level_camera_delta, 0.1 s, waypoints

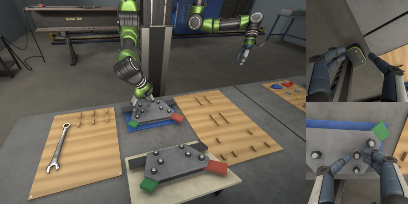R -35 479 529, -4 100 -3, -91 -4 -40, 28, tips 0 -23 145, 12 22 147, -12 22 147. L 592 373 907, 0 100 1, -31 0 -95, 55, tips 0 37 146, 12 -35 146, -12 -36 146. Base. Camera 537, 2 63 77, 100 -4 0

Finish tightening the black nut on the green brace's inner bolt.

R501501501502438500501t500500500i500500500m500500500 L500500500500500500501i500500500m500500500 B500500500
